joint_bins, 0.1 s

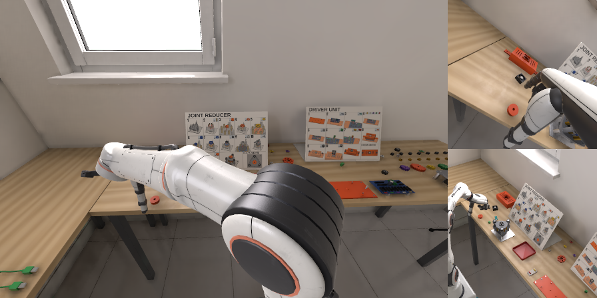R joints -51 12 98 -53 60 55, 513 423 65, 0 1 -100, 100 -1 0, 99, tips 22 -16 175, 22 149 176, 9 60 110, -14 57 94, -31 55 85. Torso joints 280. Base. Camera 29 154 586, 83 -4 -56, -5 -100 0

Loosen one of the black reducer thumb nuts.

128 128 128 128 128 128 184 128 130 129 128 125 129 128 128 128 128 128 128 128 128 128 128 128 128 128
